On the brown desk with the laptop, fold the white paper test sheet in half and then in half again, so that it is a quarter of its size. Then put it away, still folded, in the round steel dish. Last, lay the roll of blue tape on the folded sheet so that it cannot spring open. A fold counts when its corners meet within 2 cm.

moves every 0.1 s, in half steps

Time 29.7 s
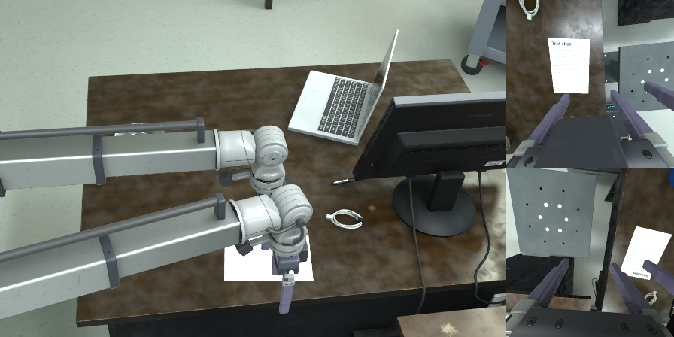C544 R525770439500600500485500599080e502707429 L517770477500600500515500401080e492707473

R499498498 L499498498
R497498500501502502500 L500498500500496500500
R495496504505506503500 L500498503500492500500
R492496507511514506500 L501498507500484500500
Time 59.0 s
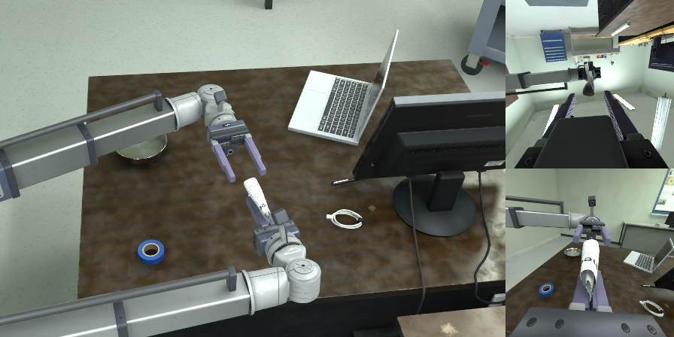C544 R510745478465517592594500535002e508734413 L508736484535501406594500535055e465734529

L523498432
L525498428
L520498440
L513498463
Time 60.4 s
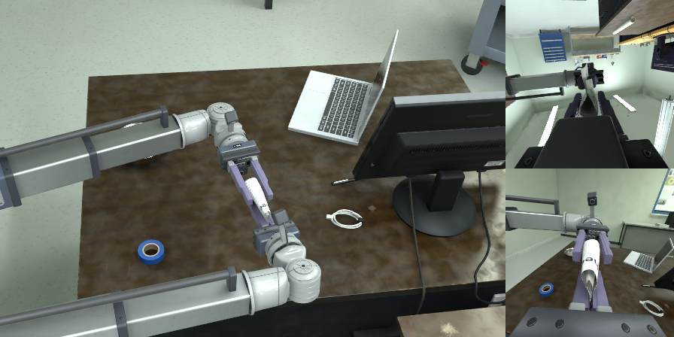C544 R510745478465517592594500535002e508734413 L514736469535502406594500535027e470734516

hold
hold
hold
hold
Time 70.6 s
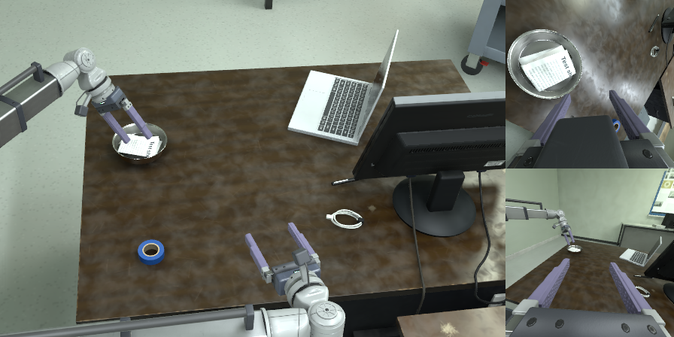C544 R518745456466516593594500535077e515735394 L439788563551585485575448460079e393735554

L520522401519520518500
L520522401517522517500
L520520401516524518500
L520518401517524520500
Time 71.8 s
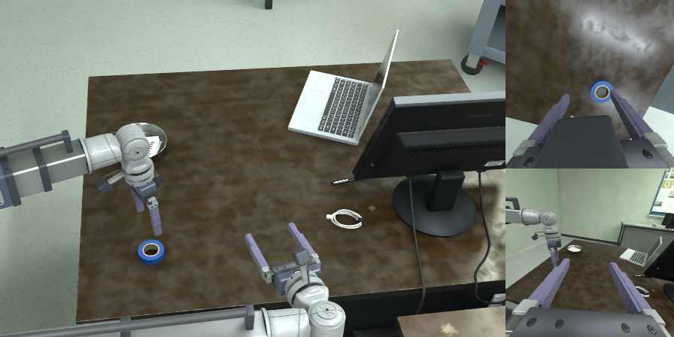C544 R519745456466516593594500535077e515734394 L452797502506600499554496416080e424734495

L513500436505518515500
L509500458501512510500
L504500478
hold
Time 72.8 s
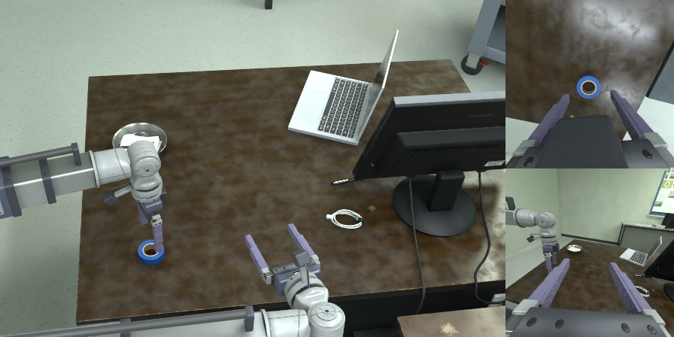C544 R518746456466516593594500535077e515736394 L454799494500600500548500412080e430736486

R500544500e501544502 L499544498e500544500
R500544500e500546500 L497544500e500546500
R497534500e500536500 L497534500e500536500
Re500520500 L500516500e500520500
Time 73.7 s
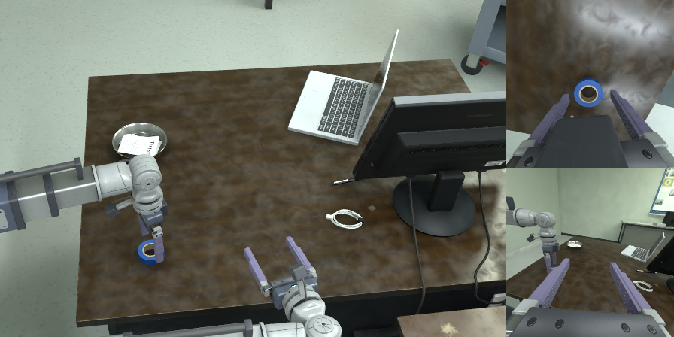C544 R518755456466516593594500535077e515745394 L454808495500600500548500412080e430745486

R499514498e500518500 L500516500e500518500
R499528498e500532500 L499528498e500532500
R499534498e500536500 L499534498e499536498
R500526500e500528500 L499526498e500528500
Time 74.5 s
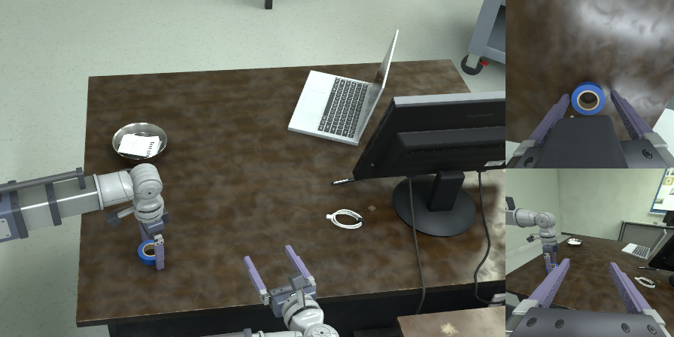C544 R519762456466516593594500535077e515752394 L454815494500600500548500412080e430752486

L499500498500500500460
L499500498500500500460
L500500500500500500460
L498500501
hold
L499500498500500500460
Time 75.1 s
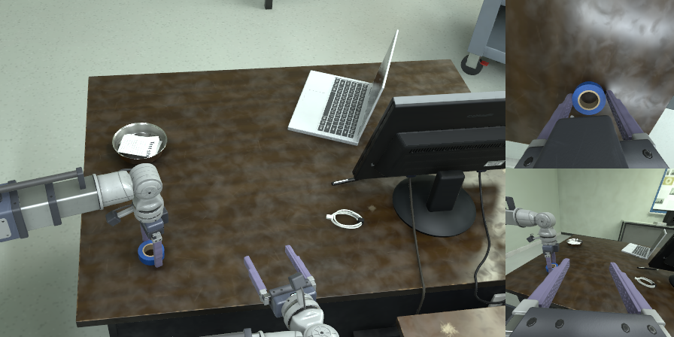C544 R519762456466516593594500535077e515752394 L454815495500600500548500412060e430752486

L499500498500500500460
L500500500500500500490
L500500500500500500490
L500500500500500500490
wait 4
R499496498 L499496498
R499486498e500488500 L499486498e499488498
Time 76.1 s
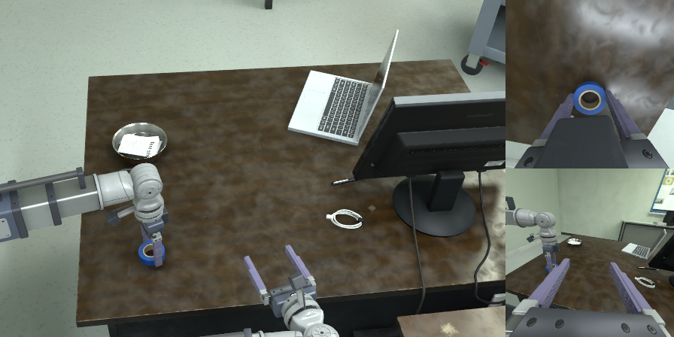C544 R519762456466516593594500535077e515752394 L454814494500600500548500412059e430752486

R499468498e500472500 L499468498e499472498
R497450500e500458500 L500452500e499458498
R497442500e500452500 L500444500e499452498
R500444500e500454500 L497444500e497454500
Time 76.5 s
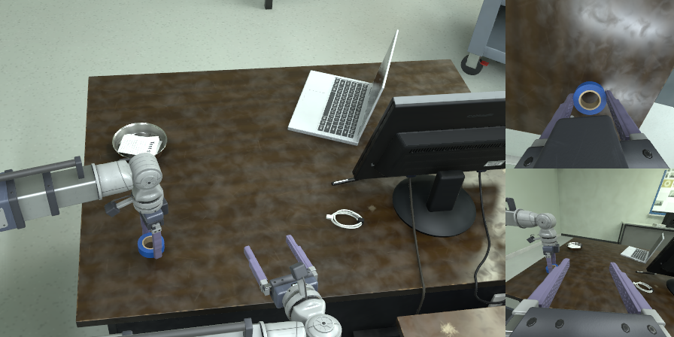C544 R518753456466515593594500535077e515744394 L454806495500600500548500412059e430744486

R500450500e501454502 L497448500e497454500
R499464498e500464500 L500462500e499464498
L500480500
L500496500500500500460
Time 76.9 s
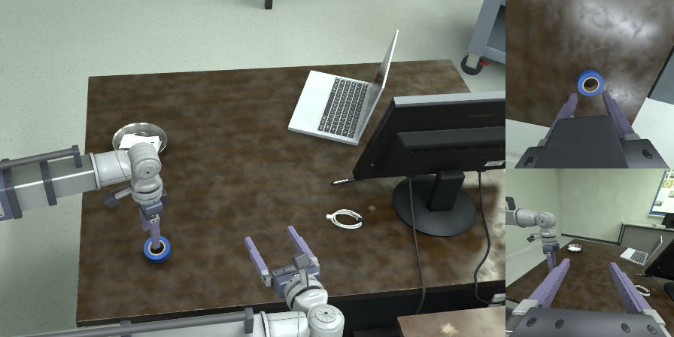C544 R518747456466516593594500535077e515737394 L454799495500600500548500412049e430737486

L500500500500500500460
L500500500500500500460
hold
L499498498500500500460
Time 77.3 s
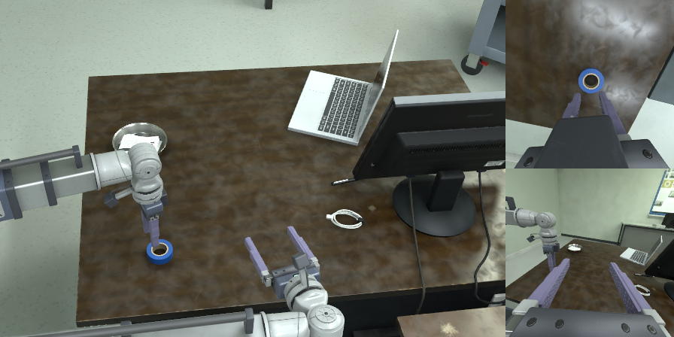C544 R518747456466516593594500535077e515737394 L454800495500600500548500412031e430737486

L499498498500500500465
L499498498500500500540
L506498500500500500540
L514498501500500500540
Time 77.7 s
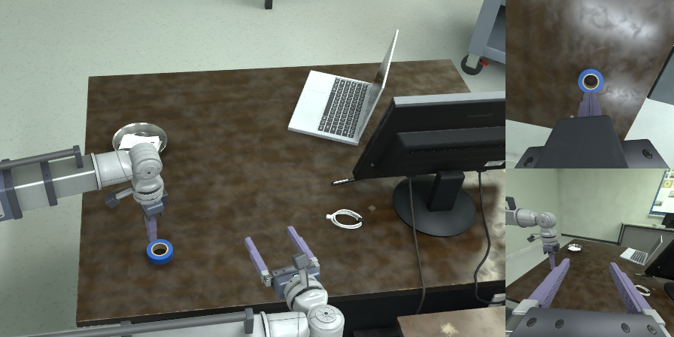C544 R518747456466516593594500535077e515737394 L455800495500600500548500412000e431737486

L520500501500500500540
L520500501500500500540
L514498501500500500540
L507498499500500500540
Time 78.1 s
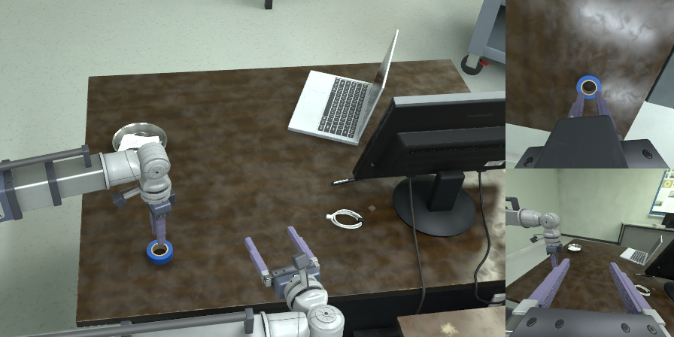C544 R518747456466516593594500535077e515737394 L458800495500600500548500412026e435737486

L502498499500500500540
L499498498502500499540
L497498500502500499540
hold
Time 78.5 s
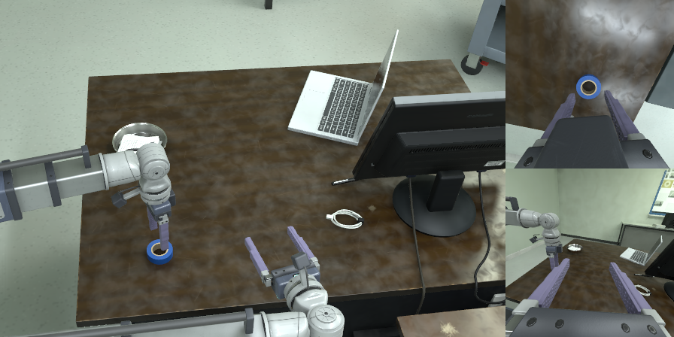C544 R518747456466516593594500535077e515737394 L458800495500600501548500412061e435737486

hold
L500500500
hold
hold
R500500500 L500502500
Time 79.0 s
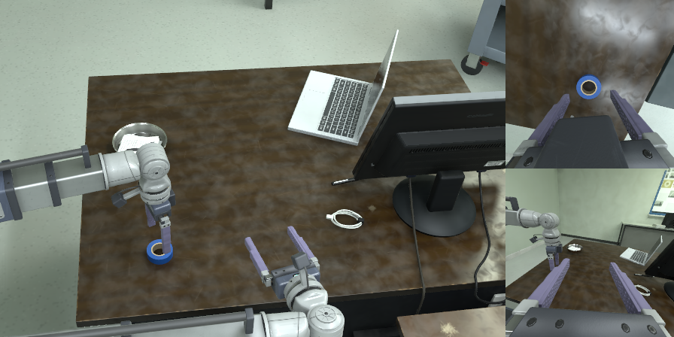C544 R518747456466516593594500535077e515737394 L458800495500600501548500412080e435737486

R500512500e500516500 L500514500e501516502
R497528500e500530500 L500528500e501530502
R497538500e500540500 L500538500e501540502
R499536498e500538500 L499536498e501538502
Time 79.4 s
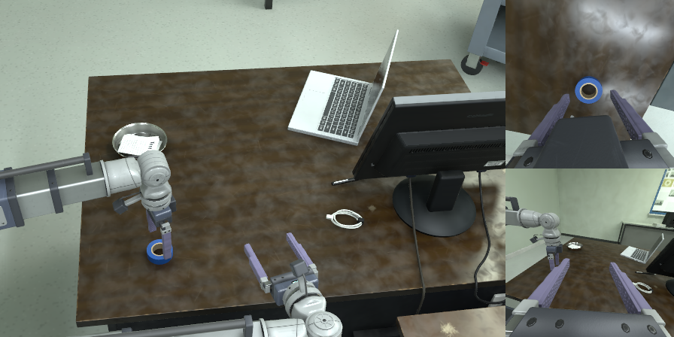C544 R518753456466516593594500535077e515742394 L458806495500600500548500412080e435742486

R500522500e500526500 L499524498e500526503
hold
hold
hold
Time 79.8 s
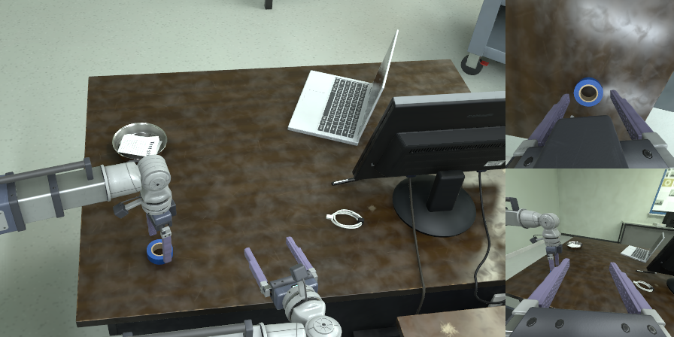C544 R518755456466516593594500535077e515745394 L458808495500600500548500412080e435745486

hold
R499500498
R499508498e500510500 L500508500e501510502
R499522498e500524500 L500522500e501524502
R500532500e500536500 L500534500e500536503
R500528500e500532500 L497530500e498532501
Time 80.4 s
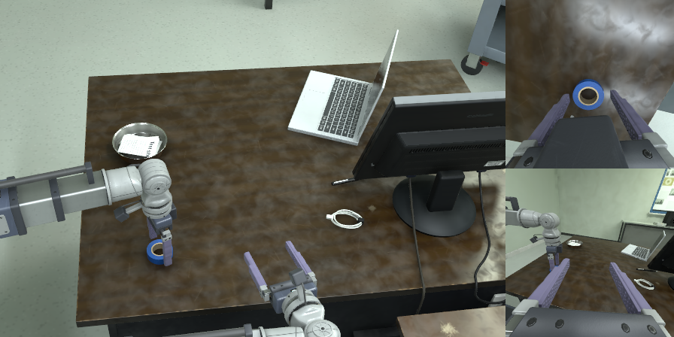C544 R518760456466516593594500535077e515749394 L459812495500600500548500412080e435749486

R497516500e500520500 L497516500e498520501
hold
hold
hold
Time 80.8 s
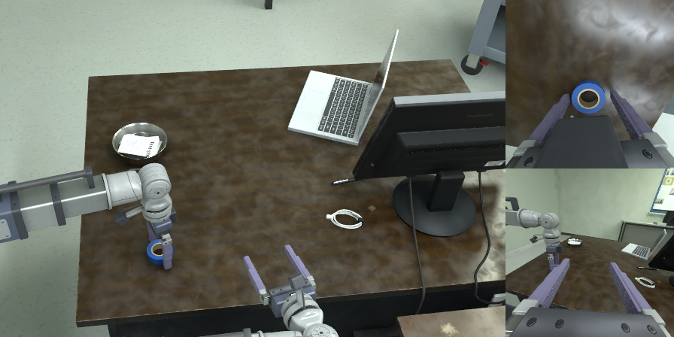C544 R518762456466516593594500535077e515752394 L458814495500600500548500412080e435752486

hold
L500498500500500500460
L500498500500500500460
L499498498500500500460
L499498498
L499498498500500500460
L500498500500500500460
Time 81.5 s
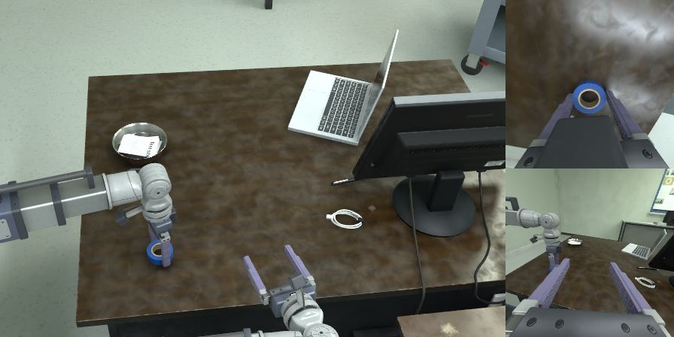C544 R518762456466516593594500535077e515752394 L458814495500600500548500412060e435752486

L500498500500500500490
L500498500500500500490
L499498498500500500490
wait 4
R500494500 L500496500
R500482500e502486499 L500484500e500486503
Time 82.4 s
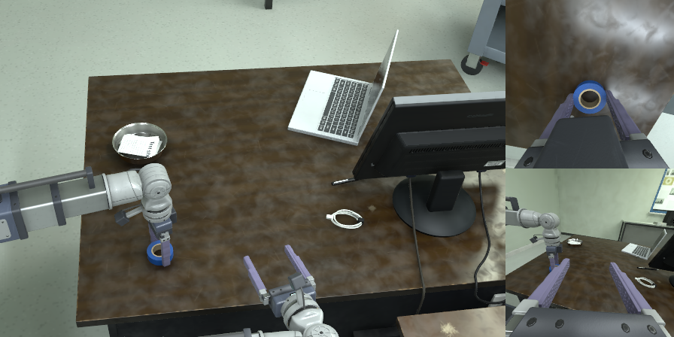C544 R518762456466516593594500535077e515752394 L458814495500600500548500412059e435752486

R499466498e500468500 L500466500e500468503
R499450498e500456500 L497450500e498456501
R499442498e502452499 L497442500e498452501
R500442500e500452500 L499442498e498452501
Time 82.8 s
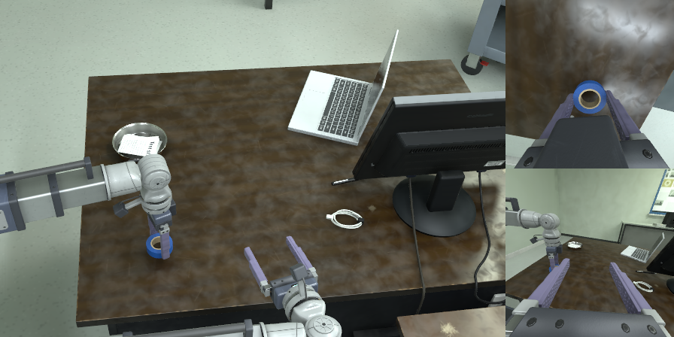C544 R518753456466515593594500535077e515744394 L458806495500600500548500412059e435744486

R499452498e500454500 L500450500e500454500
R499466498e500466500 L500462500e500466500
hold
hold
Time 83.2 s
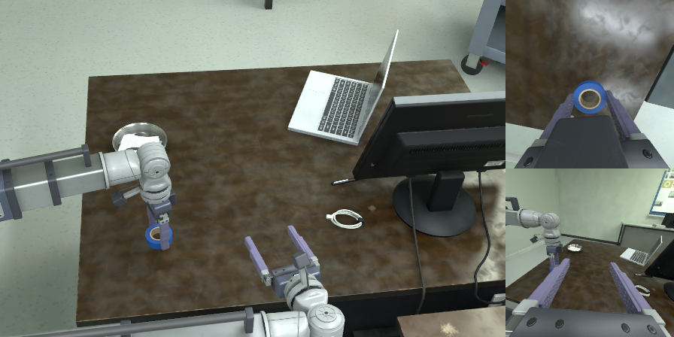C544 R518747456466516593594500535077e515736394 L458799495500600500548500412059e435736486

hold
R498498501
hold
hold
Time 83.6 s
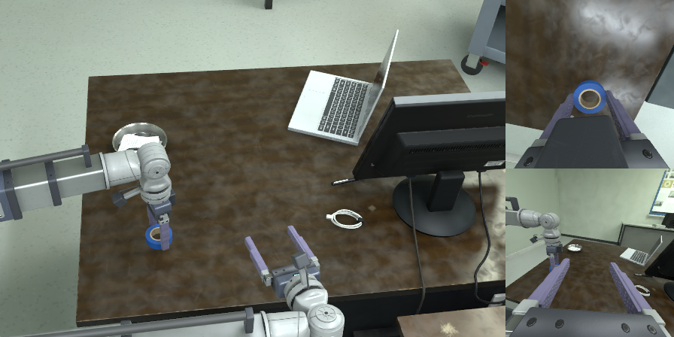C544 R518747456466516593594500535077e515737394 L458799495500600500548500412059e435737486

L496498511
L494498527
L488498553500502500500
L483498575
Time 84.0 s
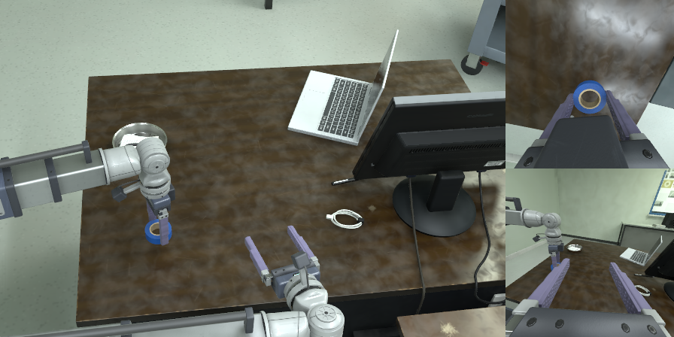C544 R518747456466516593594500535077e515737394 L457799501500600500547500412059e434737491

L479498592500502500500
L477498599500502500500
L476498603500504500500
L477498605
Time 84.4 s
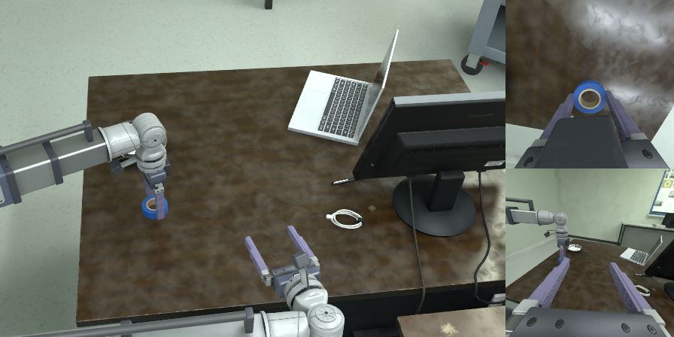C544 R518747456466516593594500535077e515737394 L453799521500600499545499411059e431737508

R499498498 L477498605
L477498605502502499500
L477498605502504499500
L477498605
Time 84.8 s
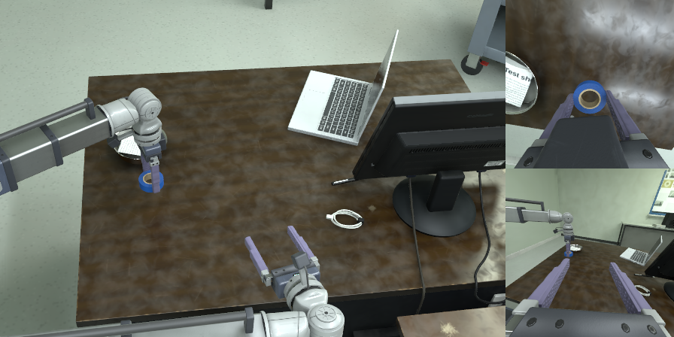C544 R518747456466516593594500535077e515737394 L448799543501600499544499410059e428737527

L477498605501502502500
L477498605501504502500
L477498605
L477498605
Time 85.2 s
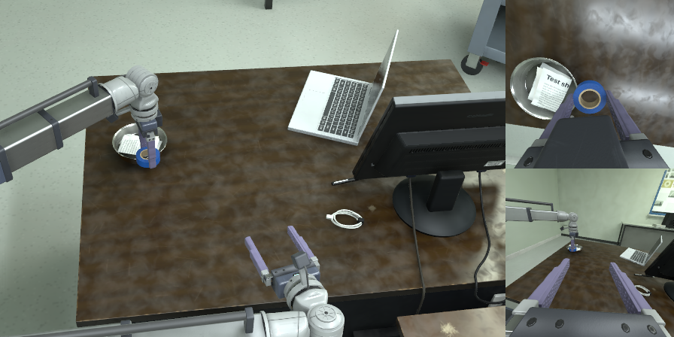C544 R518747456466516593594500535077e515737394 L444800565500600499542500409059e426737547

L477498599500502500500
L479498592500504500500
L484498573
L489498549
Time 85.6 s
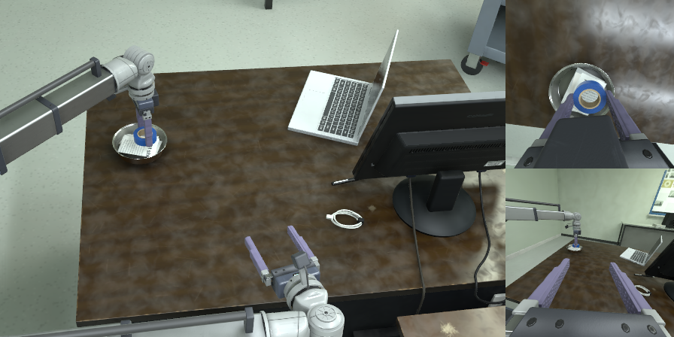C544 R518747456466516593594500535077e515737394 L440800584500600499540499408059e424737565

L494498524
hold
hold
hold
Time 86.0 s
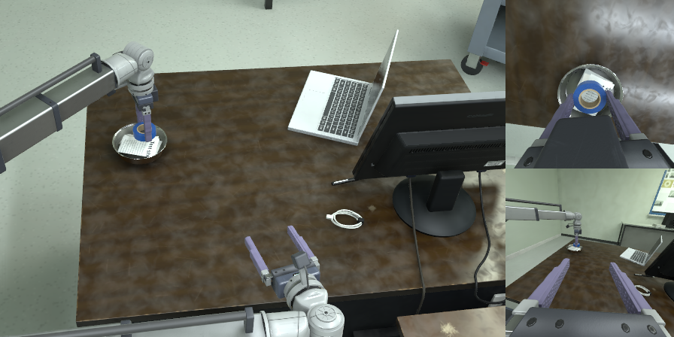C544 R518747456466516593594500535077e515737394 L439800587500600499540499408059e424737567

R499500498 L499500498
R499512498e500516500 L499512498e499516498
R499528498e500532500 L499530498e499532498
R499542498e500544500 L500542500e499544498
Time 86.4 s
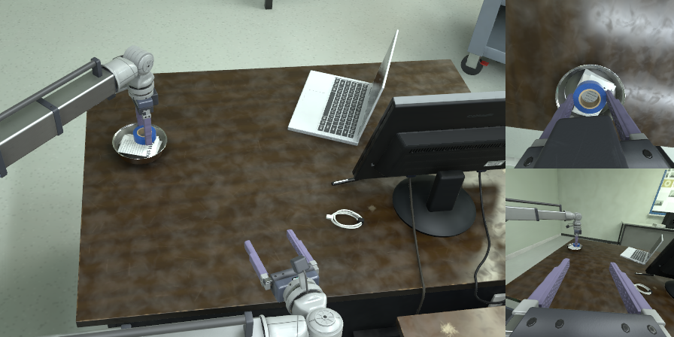C544 R518751456466516593594500535077e515740394 L439804587500600499540499408059e424740567

R499544498e500546500 L500544500e500546500
R499536498e500538500 L499536498e499538498
R499520498e500522500 L499520498e499522498
hold
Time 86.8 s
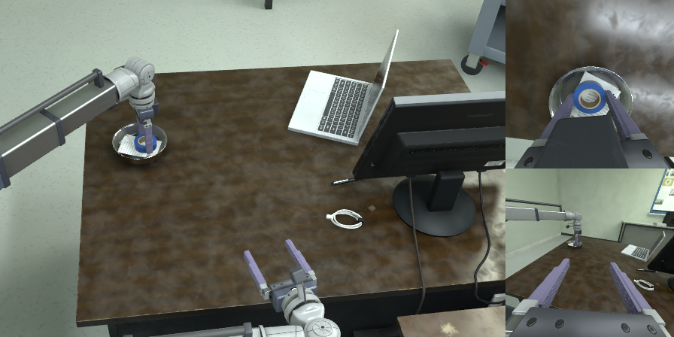C544 R518758456466516593594500535077e515748394 L439811587500600499540499408059e424748567

hold
hold
L500496497502500499514
L500496497502500499513
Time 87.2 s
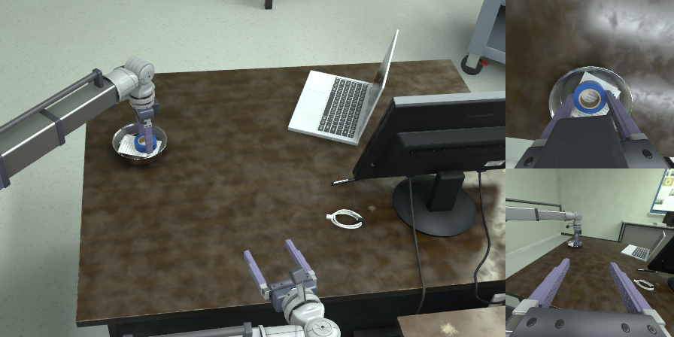C544 R518758456466516593594500535077e515747394 L439810587500600500540500408059e424747567

hold
hold
hold
hold
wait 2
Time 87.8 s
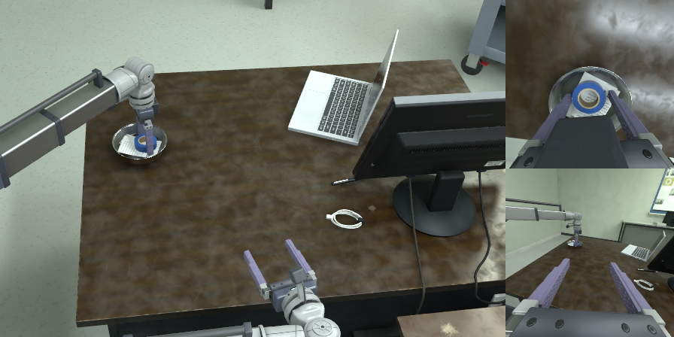C544 R518758456466516593594500535077e515747394 L439810587500600500540500408072e424747567

R500492497 L499494498
R500482497e502484499 L499482498e501484502
R499464498e500468500 L499464498e501468502
R499448498e500456500 L500448500e501456502
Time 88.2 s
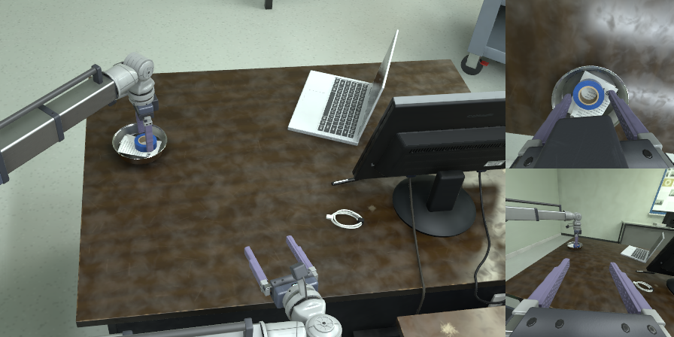C544 R518753456466516593594500535077e515744394 L439806587500600500540500408072e423744567

R499438498e500452500 L500438500e501452502
R499438498e502454499 L499436498e501454502
R499444498e500454500 L499438498e501454502
R499446498e500454500 L499438498e501454502
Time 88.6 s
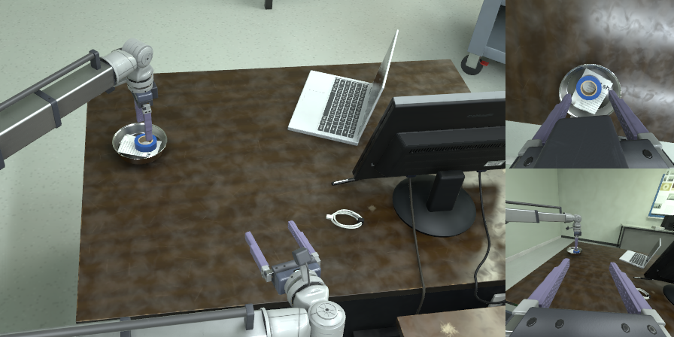C544 R518742456465514593594500535077e515734394 L439796587500600500540500408072e424734567

R499448498e500454500 L499440498e501454502
R499456498e500454500 L499448498e501454502
R499472498e500466500 L499464498e501466502
hold
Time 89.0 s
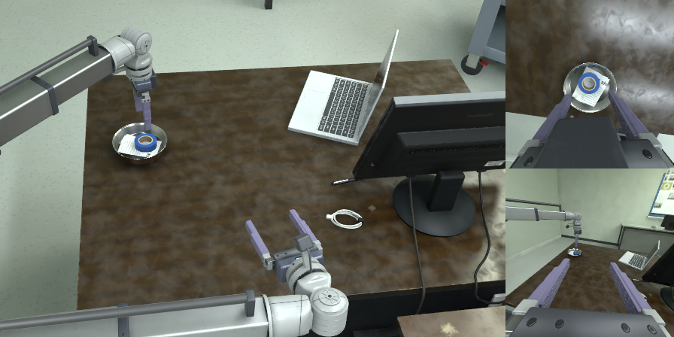C544 R518735456466516593594500535077e515725394 L439787587500600500540500408072e423725567

hold
hold
hold
hold
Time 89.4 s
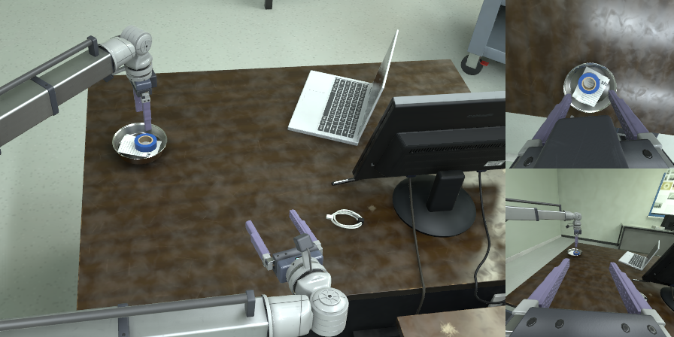C544 R518735456466516593594500535077e515725394 L439788587500600500540500408072e423725567

hold
hold
hold
hold
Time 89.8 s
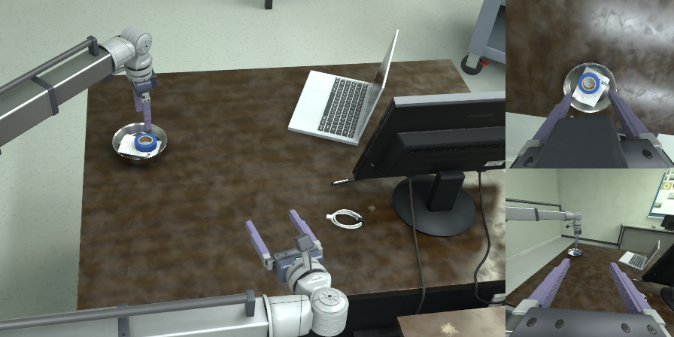C544 R518735456466516593594500535077e515725394 L439788587500600500540500408072e423725567

hold
hold
hold
hold
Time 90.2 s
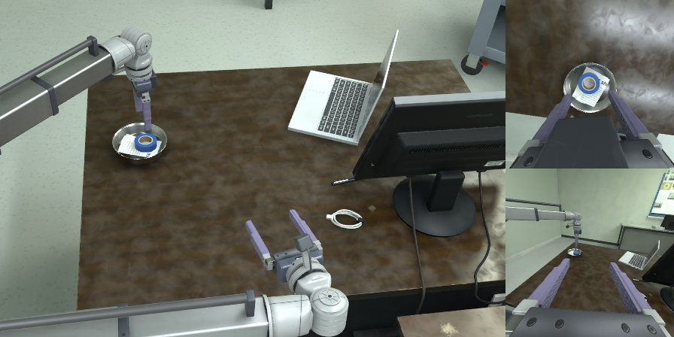C544 R518735456466516593594500535077e515725394 L439788587500600500540500408072e423725567

done
